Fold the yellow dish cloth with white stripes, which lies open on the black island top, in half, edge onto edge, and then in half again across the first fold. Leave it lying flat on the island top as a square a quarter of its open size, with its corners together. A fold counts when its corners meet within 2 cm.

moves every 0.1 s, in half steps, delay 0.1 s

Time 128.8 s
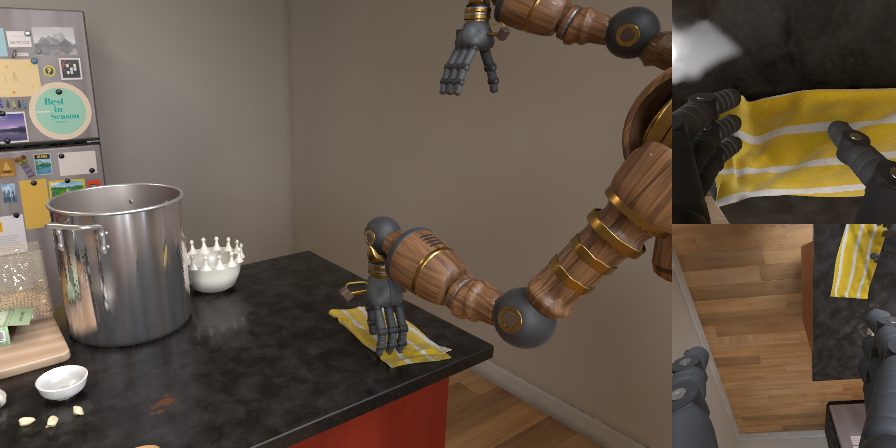C517 R581516581500600500417500444126t500425645i523574647m500574647r477574647e648488537 L523645516500600498469502595072t500547645i523458646m500457646r477457647e576601450

L500508500t500496500
Lt500498500i500502500m500502500r500502500
Lt500493500i500506500m500506500r500505500
Lt500499500i500501500m500501500r500501500
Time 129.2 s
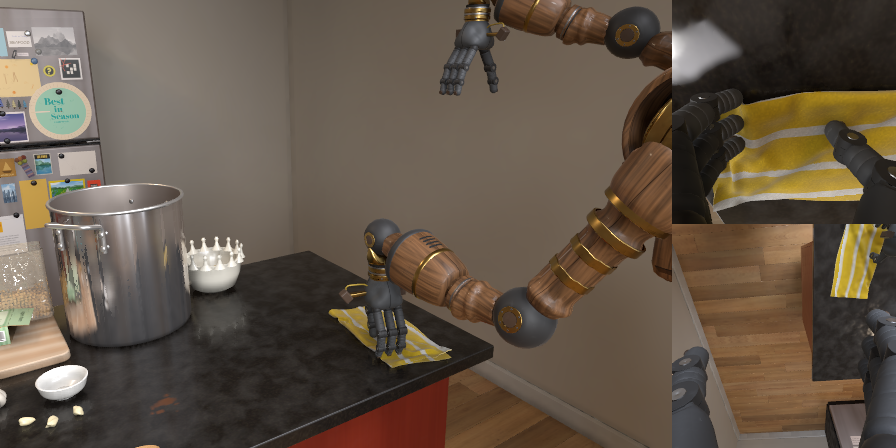C517 R581516581500600500417500444126t500425645i523574647m500574647r477574647e648488537 L523646516500600499469501595066t500544645i523460646m500460646r477459647e576601450

Li500499500m500499500r500499500
hold
L500502500i500497500m500498500r500498500
L500506498t500501500i500498500m500498500
L502508498t500502500i500498500m500498500r500498500
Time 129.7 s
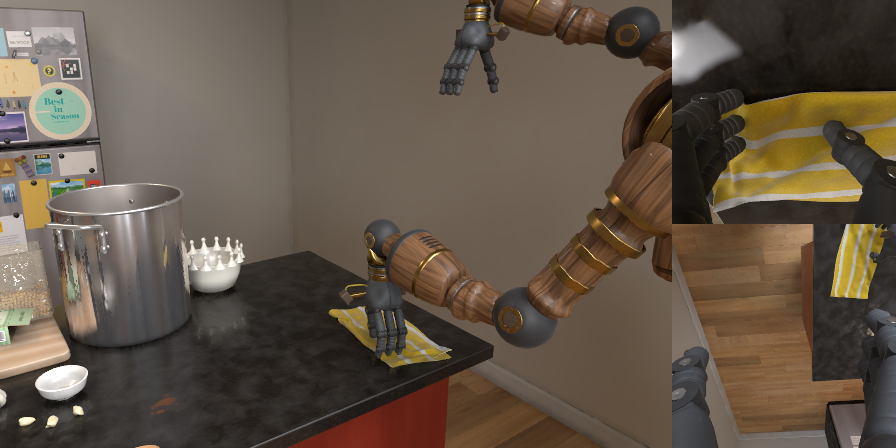C517 R581516581500600500417500444126t500425645i523574647m500574647r477574647e648488537 L523646516500600498469502595067t500543645i523458646m500459646r477459647e576601450

L502508498
L502506498t500504500i500497500m500497500r500497500
L502504496r500497500
L503504494t500506500i500496500m500496500r500495500
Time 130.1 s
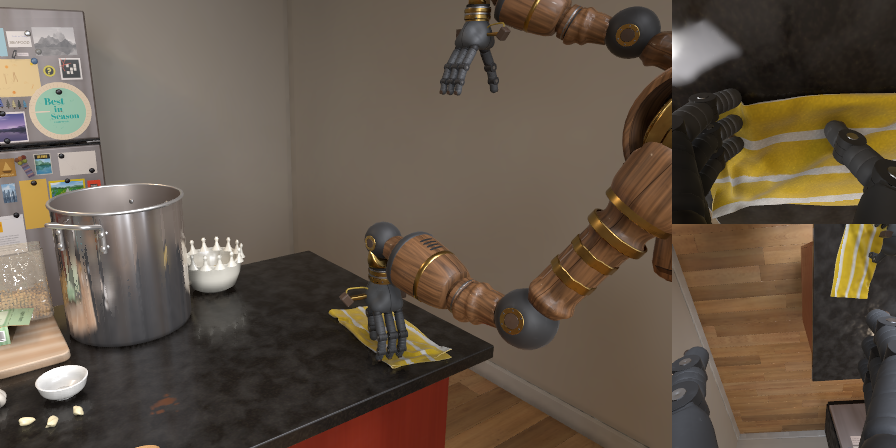C517 R581516581500600500417500444126t500425645i523574647m500574647r477574647e648488537 L524647516500600499469501595071t500545645i523456646m500456646r477456647e576602449

L501502494t500506500
L501502494t500508500i500495500m500495500r500494500
L503502494t500507500r500494500
L503502494t500508500i500495500m500495500r500492500
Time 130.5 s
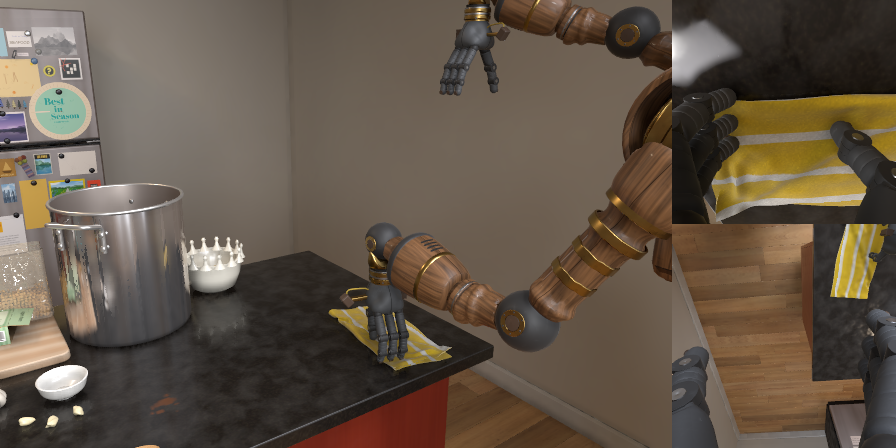C517 R581516581500600500417500444126t500425645i523574647m500574647r477574647e648488537 L524647515500600499469501595081t500551645i523451647m500452646r477451647e576602448

L503502494t500507499i500497500
L503502494t500508499i500496500m500495500r500493499
Lt500507499
L500502496t500508499i500496500m500495500r500493499
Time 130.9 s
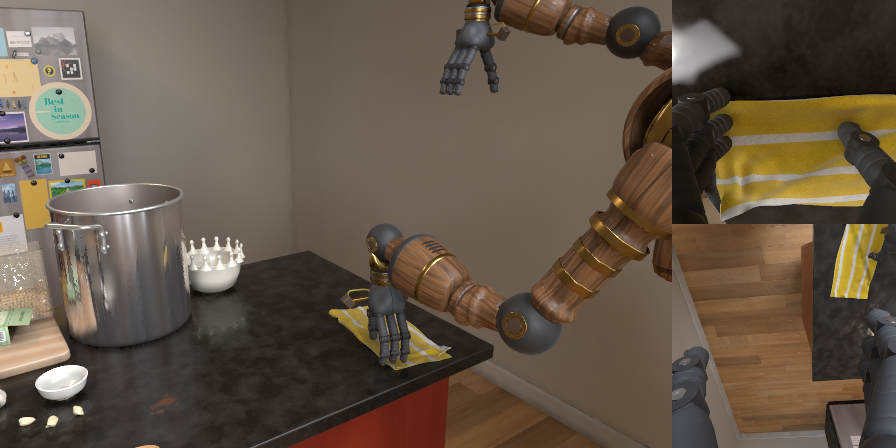C517 R581516581500600500417500444126t500425645i523574647m500574647r477574647e648488537 L524648514500600499469501595092t500558644i523447647m500448647r477445646e577602447

L501502494m500495500
L503502494t500504500m500495500
Lm500495500
Lt500500501i500499500r500499500
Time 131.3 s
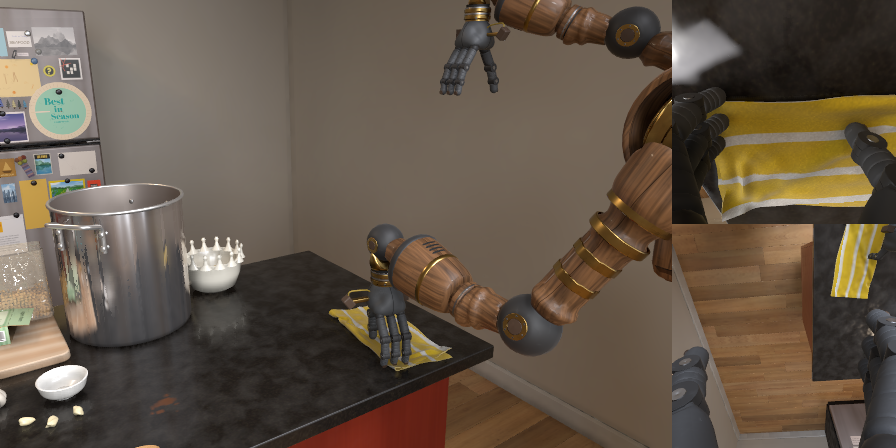C517 R581516581500600500417500444126t500425645i523574647m500574647r477574647e648488537 L525648513500600499469501595099t500562644i523445647m500445647r477440646e577603447

Lr500501501
Lt500498501r500503501
L500494498t500494501i500502500m500501500
L500482498t500490501i500504500m500503500r500505501
L504476500t500484501i500507501m500507501r500508501
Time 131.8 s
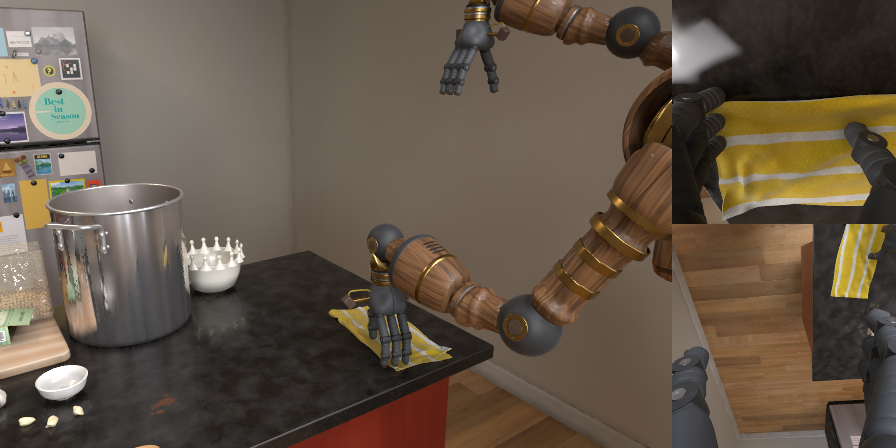C517 R581516581500600500417500444126t500425645i523574647m500574647r477574647e648488537 L525647513500600499469501595099t500559645i523445647m500443647r477442647e576603446

L516482504502500500500t500478500i500510501m500511501r500511501
L523488507t500484500
L529490507502502500500t500505499i500501499m500502499r500502499
L531490510t500509499i500501499m500502499r500502499
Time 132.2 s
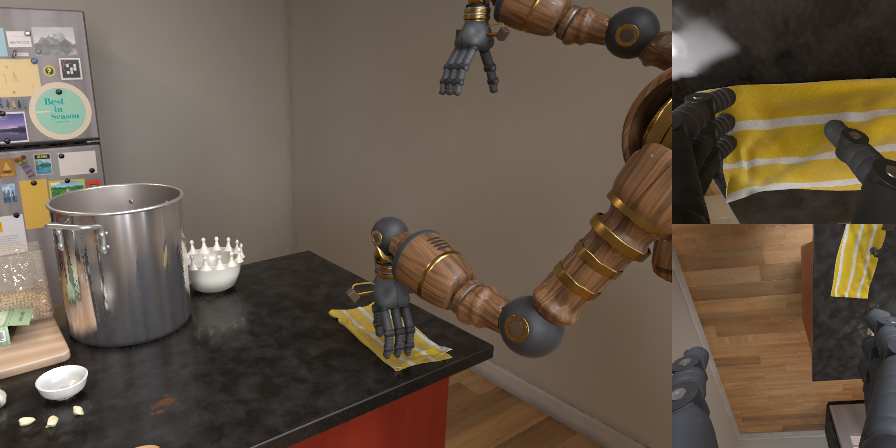C517 R581516581500600500417500444126t500425645i523574647m500574647r477574647e648488537 L528643514500600500469500595070t500541646i523454648m500453648r477452648e579604446

L529494509500502500500t500506499m500502499r500502499
L529494509t500499500i500505500m500504500r500504500
L531496510t500495500m500505500r500505500
L531498510500502500500i500505500m500505500r500505500
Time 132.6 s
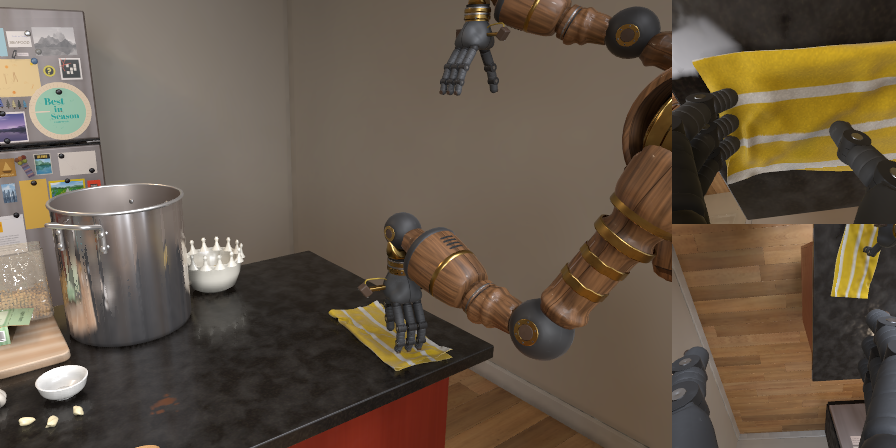C517 R581516581500600500417500444126t500425645i523574647m500574647r477574647e648488537 L535642516500600500470500595075t500548645i523456647m500455647r477455647e584606448

L531500510i500505500m500505500r500505500
L527500507500502500500t500490500i500505500m500505500r500505500
L527502507504502500500i500505500m500505500r500505500
L520508504t500496500i500505500m500505500r500505500
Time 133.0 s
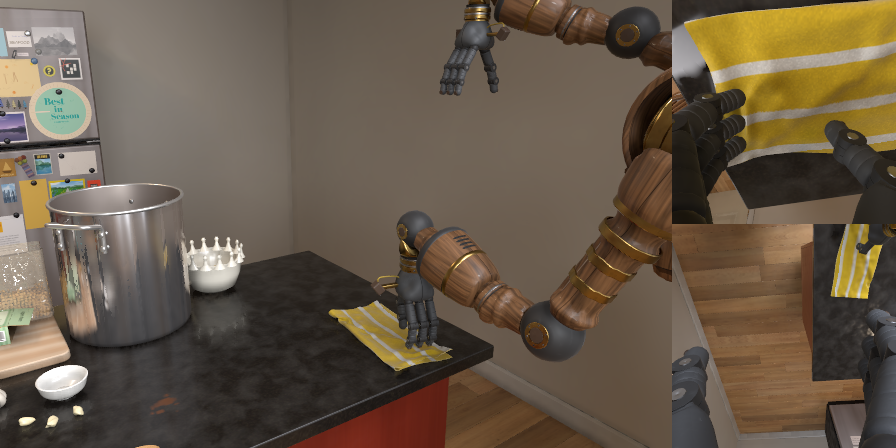C517 R581516581500600500417500444126t500425645i523574647m500574647r477574647e648488537 L541642518500600501472499596062t500541645i523462647m500461647r477461647e589608449

L510518501t500498500i500502500m500502500r500502500
L502524500t500492498i500505499m500505499r500505499
L500520500t500498500i500501500m500502500r500502500
L500512500t500495499i500503500m500503500r500503500
